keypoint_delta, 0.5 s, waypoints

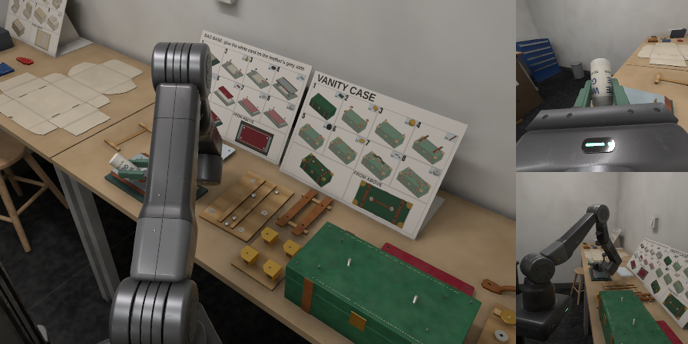R -351 755 928, -98 9 15, 15 0 99, 35. Base. Camera 834, 0 64 77, 100 0 0

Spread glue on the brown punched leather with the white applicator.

R534500473502500509499500490
